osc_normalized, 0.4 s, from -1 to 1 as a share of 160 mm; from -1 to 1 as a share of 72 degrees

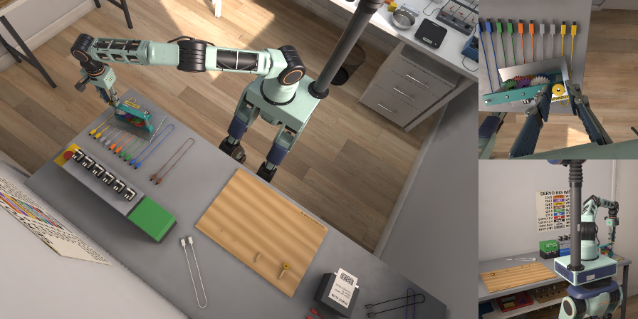R 442 -542 147, 0 0 -100, 28 -96 0, 31. Base. Camera 781 187 1173, -39 -14 -91, -56 82 11

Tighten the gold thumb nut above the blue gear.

[0.001, -0.001, -0.002, 0.000, 0.000, 0.217, 0.88, 0.000, 0.000, 0.000]
